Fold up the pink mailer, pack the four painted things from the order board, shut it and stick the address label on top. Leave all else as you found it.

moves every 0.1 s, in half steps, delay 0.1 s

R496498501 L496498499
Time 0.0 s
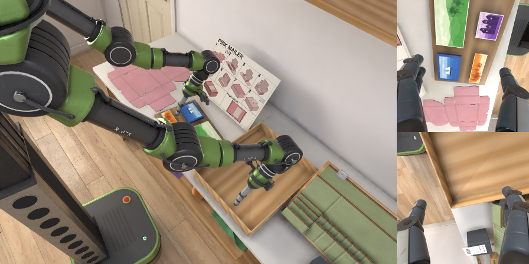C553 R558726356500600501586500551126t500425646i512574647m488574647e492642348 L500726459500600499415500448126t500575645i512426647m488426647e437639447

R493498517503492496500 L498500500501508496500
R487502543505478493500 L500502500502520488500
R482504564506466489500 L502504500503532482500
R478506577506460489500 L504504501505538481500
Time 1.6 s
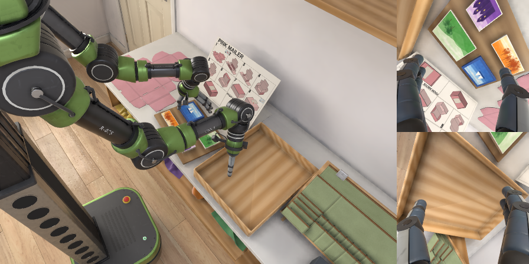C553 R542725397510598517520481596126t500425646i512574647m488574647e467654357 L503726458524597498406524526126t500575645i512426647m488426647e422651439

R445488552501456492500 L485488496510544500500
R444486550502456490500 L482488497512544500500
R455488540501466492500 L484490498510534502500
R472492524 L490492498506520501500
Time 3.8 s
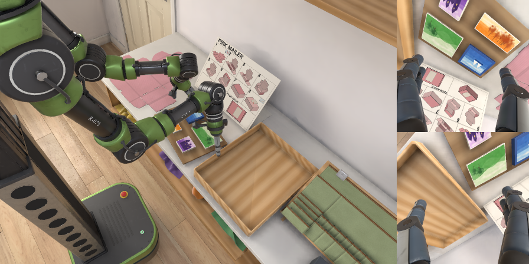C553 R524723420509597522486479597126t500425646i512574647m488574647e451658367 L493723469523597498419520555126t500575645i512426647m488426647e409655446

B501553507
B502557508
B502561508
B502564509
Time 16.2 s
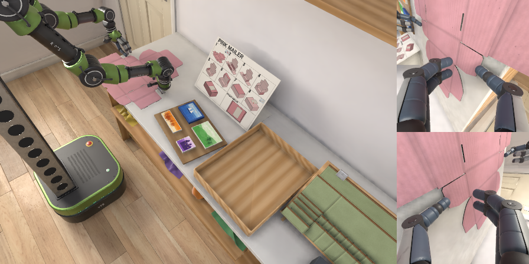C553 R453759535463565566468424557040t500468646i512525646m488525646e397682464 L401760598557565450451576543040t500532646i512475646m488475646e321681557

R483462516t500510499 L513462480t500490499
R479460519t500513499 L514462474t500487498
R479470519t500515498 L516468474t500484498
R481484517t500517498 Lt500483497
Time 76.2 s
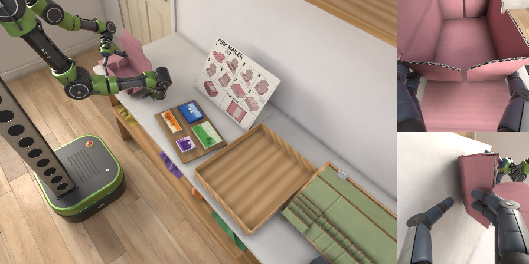C553 R443749510446556563465417543031t500475646i512523646m488523647e387687452 L394764568559553439423515438126t500585639i512416639m488423644e328677563

R445466566493498493500
R438466571491500493500
R431480576487500490500
R431494576484500487500m500503501
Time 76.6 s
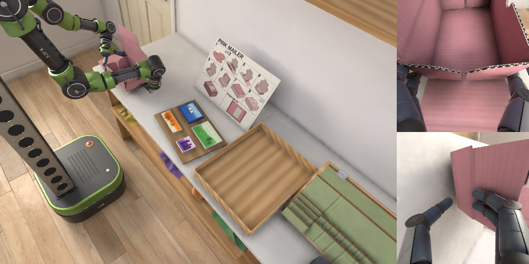C553 R436745521448561560461420546032t500474646i512524646m488523646e383687453 L393764568559553439423515438126t500585639i512416639m488424645e327677563

R446508558477500480500i500502501 Lm500508503
R464518537471500475500i500503501m500505501
R470532526464500470500m500509503 Lt500487506i500503502m500506502
R474540524463498468500i500510503m500512503
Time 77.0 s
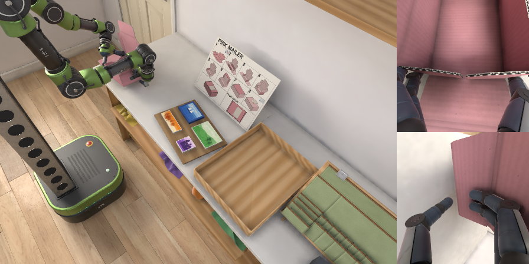C553 R430745528455573552454431556026t500474646i512518644m488517644e378688454 L392764569560552439424514437126t500586639i512413638m488425645e327677564

R476548523461498468500i500512504m500515504
R480554521463498468500i500516505m500520505
R477562521466498470500i500519505m500523505
R475564520470498475500i500524505m500527505
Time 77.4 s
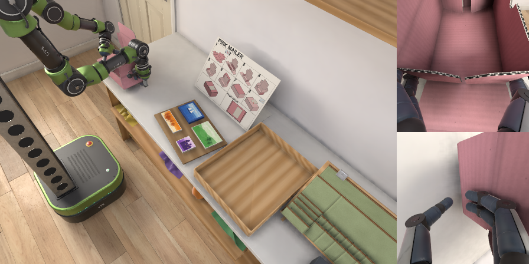C553 R429752529469588537444452567020t500474646i512512644m488511644e377688457 L391764570559552439423514438126t500587638i512410635m488422644e327677565

R475550518478498482500i500529505m500532505 Lt500488507i500506504m500506503
R475532516486498488500i500532505m500535505 Lt500490506i500503502m500503502
Ri500534505m500537504
Ri500536504m500538503
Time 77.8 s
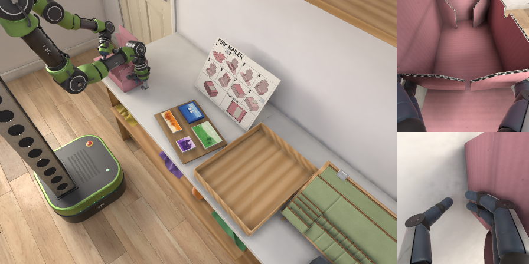C553 R429757530475592529441462571021t500474646i512512644m488513645e378688459 L390764570558552438422515439126t500595633i512409635m488421643e327677565

Ri500536503m500538501
Ri500536502m500538501
Ri500537501m500538500
Ri500537500m500537499
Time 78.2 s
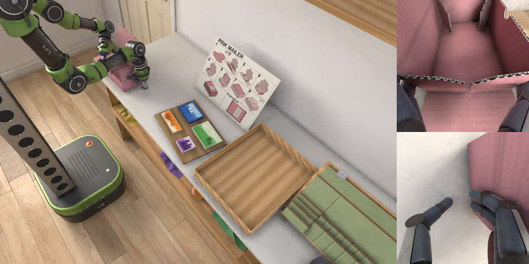C553 R429758529476593528441463572029t500474646i512519647m488520647e377688459 L390764570559551437422515439126t500598631i512408634m488419642e327676565

Ri500537500m500537499
Ri500537499m500537498
Rm500537499
Ri500536499
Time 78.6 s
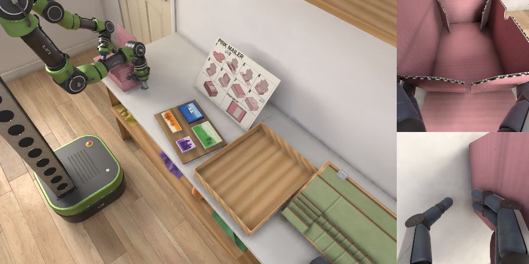C553 R429758529476593528441463572032t500474646i512523647m488523646e377688459 L390764570559551437422515439126t500598630i512408634m488419642e327676565

Ri500536499m500536499
Rm500536499
hold
Rm500536499
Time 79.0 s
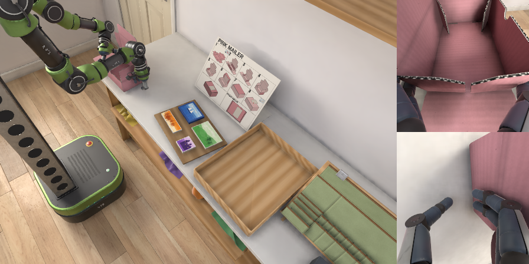C553 R429758529476593528441463572033t500474646i512524647m488524646e377688459 L390764570559551437422516439126t500598630i512408634m488418642e327676565

R477508517
R497502493496496497500i500536499m500536499
R522494465498496498500m500536499
R529490456502496500500i500534498 L526504474
R526490462504496503500i500525498m500525498 L524504477
